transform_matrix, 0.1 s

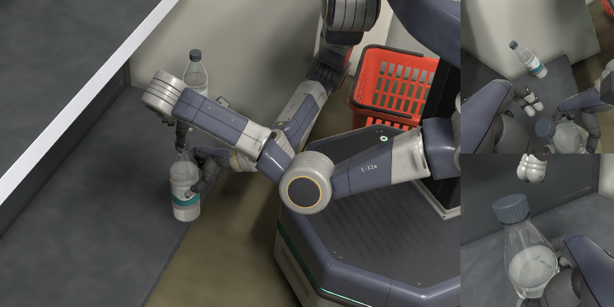R 438 -226 121, 76 13 -64, 15 -99 -2, 54, tips 19 13 124, 20 81 125, 3 83 125, -13 80 121, -28 79 109. L 434 -229 266, 0 0 -100, 48 88 0, 50, tips 15 -14 124, 24 -80 125, 6 -80 125, -10 -41 64, -22 -39 59. Camera 775 730 1224, -30 -64 -70, -92 39 4
right matrix: 0.635 0.147 0.758 0.438 0.079 -0.989 0.125 -0.226 0.768 -0.020 -0.640 0.121; gripper: 0.054; thumb: 0.019 0.013 0.124; index: 0.020 0.081 0.125; middle: 0.003 0.083 0.125; ring: -0.013 0.080 0.121; little: -0.028 0.079 0.109
left matrix: -0.880 0.475 -0.003 0.434 0.475 0.880 0.005 -0.229 0.005 0.003 -1.000 0.266; gripper: 0.050; thumb: 0.015 -0.014 0.124; index: 0.024 -0.080 0.125; middle: 0.006 -0.080 0.125; ring: -0.010 -0.041 0.064; little: -0.022 -0.039 0.059

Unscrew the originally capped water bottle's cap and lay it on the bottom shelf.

right matrix: 0.635 0.147 0.758 0.438 0.079 -0.989 0.126 -0.226 0.768 -0.020 -0.640 0.122; gripper: 0.039; thumb: 0.020 0.052 0.113; index: 0.020 0.059 0.121; middle: 0.004 0.072 0.123; ring: -0.012 0.076 0.121
left matrix: -0.788 0.616 -0.005 0.434 0.616 0.788 0.000 -0.228 0.004 -0.003 -1.000 0.267; gripper: 0.051; thumb: 0.015 -0.015 0.124; middle: 0.007 -0.079 0.125; ring: -0.010 -0.041 0.065; little: -0.021 -0.040 0.060
